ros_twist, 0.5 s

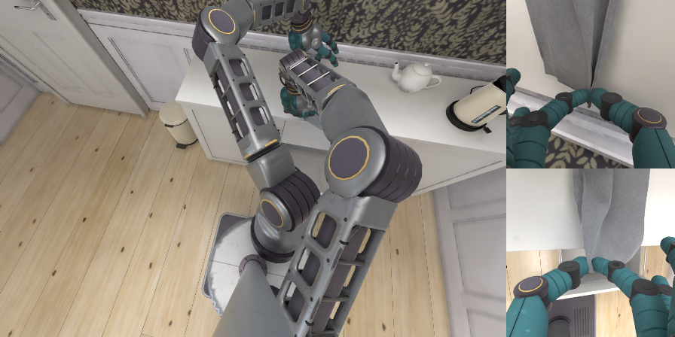R 75 694 943, 27 24 -93, 96 0 28, 0, tips 0 -14 232, 37 124 232, 0 12 235, -37 124 232. L 77 1035 944, 36 24 -90, -93 -1 -37, 0, tips 0 14 233, 37 -124 232, 0 -13 235, -37 -124 232. Camera -41 65 1739, -7 36 -93, 98 19 0

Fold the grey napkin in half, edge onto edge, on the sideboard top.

right_twist: {linear: {x: -0.087, y: 0.000, z: -0.068}, angular: {x: 0.00, y: -0.10, z: 0.00}}
right_gripper: {position: 0.000}
right_thumb: {thumb_x: 0.000, thumb_y: 0.000, thumb_z: 0.000}
right_index: {index_x: 0.000, index_y: 0.000, index_z: 0.000}
right_middle: {middle_x: 0.000, middle_y: 0.000, middle_z: 0.000}
right_ring: {ring_x: 0.000, ring_y: 0.000, ring_z: 0.000}
left_twist: {linear: {x: -0.089, y: 0.000, z: -0.062}, angular: {x: 0.00, y: -0.07, z: 0.01}}
left_gripper: {position: 0.000}
left_thumb: {thumb_x: 0.000, thumb_y: 0.000, thumb_z: 0.000}
left_index: {index_x: 0.000, index_y: 0.000, index_z: 0.000}
left_middle: {middle_x: 0.000, middle_y: 0.000, middle_z: 0.000}
left_ring: {ring_x: 0.000, ring_y: 0.000, ring_z: 0.000}
